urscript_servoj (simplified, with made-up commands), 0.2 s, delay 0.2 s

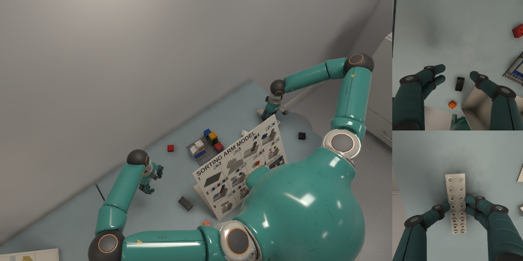R joints 102 87 -111 115 -90 56 131, 407 -351 829, 0 0 -100, -9 100 0, 25, tips 0 -22 145, 12 20 146, -12 21 146. L joints 121 87 -111 114 -75 70 -26, 433 315 953, 0 0 -100, 34 -94 0, 46, tips 0 32 146, 12 -31 147, -12 -31 147. Torso joints 453. Base. Camera 4 304 1932, 46 -24 -86, -59 -80 -9
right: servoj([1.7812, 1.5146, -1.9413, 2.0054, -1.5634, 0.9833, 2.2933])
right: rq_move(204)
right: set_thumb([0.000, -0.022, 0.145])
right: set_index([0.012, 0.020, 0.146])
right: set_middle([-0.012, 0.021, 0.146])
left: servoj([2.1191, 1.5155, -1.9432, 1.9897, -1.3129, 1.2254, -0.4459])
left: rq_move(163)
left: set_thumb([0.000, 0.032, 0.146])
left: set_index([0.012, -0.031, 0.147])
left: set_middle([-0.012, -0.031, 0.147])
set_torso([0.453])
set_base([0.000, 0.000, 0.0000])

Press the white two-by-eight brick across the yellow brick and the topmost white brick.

right: servoj([1.8735, 1.5938, -1.8748, 2.0441, -1.4732, 1.1227, 2.2492])
right: rq_move(234)
right: set_thumb([0.000, 0.004, 0.133])
right: set_index([0.012, -0.002, 0.138])
right: set_middle([-0.012, 0.001, 0.138])
left: rq_move(164)
left: set_index([0.012, -0.030, 0.147])
set_base([0.000, 0.000, 0.0001])
